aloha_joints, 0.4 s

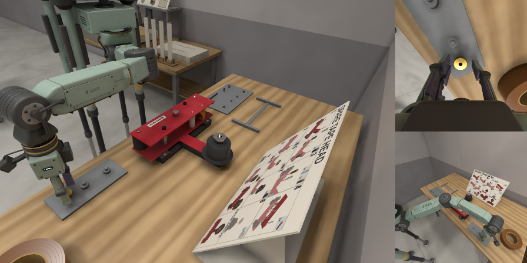R joints 9 103 92 64 77 94 31, 699 -426 38, 0 0 -100, 97 -26 0, 48. Torso joints 571. Base. Camera 1178 -444 522, -56 56 -61, 68 73 5
[0.160, 1.800, 1.602, 1.125, 1.349, 1.643, 0.544, 0.40, 0.571, 0.000, 0.000, 0.000]

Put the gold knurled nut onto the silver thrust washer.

[0.161, 1.791, 1.607, 1.128, 1.355, 1.632, 0.543, 0.40, 0.571, 0.000, 0.000, 0.000]
